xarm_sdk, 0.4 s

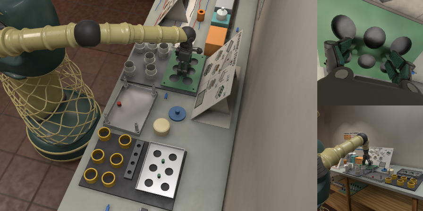R 792 355 46, 0 0 -100, 32 -95 0, 98. Camera 1346 -692 1354, -33 48 -82, 83 56 -1
arm.set_servo_cartesian([792.0, 354.9, 45.7, 179.8, 0.0, 18.5])
arm.set_gripper_position(743)

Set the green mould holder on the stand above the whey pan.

arm.set_servo_cartesian([792.2, 355.0, 45.6, 179.7, 0.0, 18.5])
arm.set_gripper_position(538)
